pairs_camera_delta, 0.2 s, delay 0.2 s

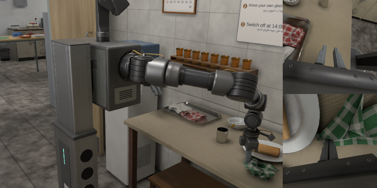R 491 305 1288, -2 95 31, -15 30 -94, 1. L 101 -4 1684, 44 85 -30, -78 18 -60, 21. Base. Camera 689, 2 -95 -31

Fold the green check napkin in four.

R: position x=+2 y=-25 z=-17 rotation rx=-0.1 ry=-1.3 rz=+0.0 grip=-1 | L: position x=+1 y=+1 z=-1 rotation rx=-0.5 ry=+0.0 rz=+0.0 | base forward=+0 left=+0 turn_left=+0.0
